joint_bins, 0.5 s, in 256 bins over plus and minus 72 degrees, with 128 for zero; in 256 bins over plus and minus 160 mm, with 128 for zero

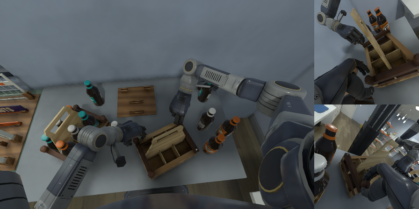R joints 33 61 -98 61 106 -94 -122, 385 -142 121, -13 6 -99, -86 49 15, 19, tips 15 29 124, 24 61 125, 6 65 125, -10 43 56, -22 42 51. L joints -58 -23 32 114 32 -62 -34, 308 66 111, 0 0 -100, -53 85 0, 42, tips 15 -18 125, 24 -76 126, 6 -76 125, -10 -40 66, -22 -39 59. Torso joints 749. Base. Head -6 60. Camera 99 -7 774, 49 -5 -87, -10 -99 0

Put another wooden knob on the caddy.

128 128 128 128 128 128 128 10 128 127 128 128 129 128 128 128 128 128 128 128 128 128 128 128 128 128 128 128 128 128 87 128 124 128 128 134 128 128 132 128 128 128 128 128 128 128 128 128 128 128 128 128
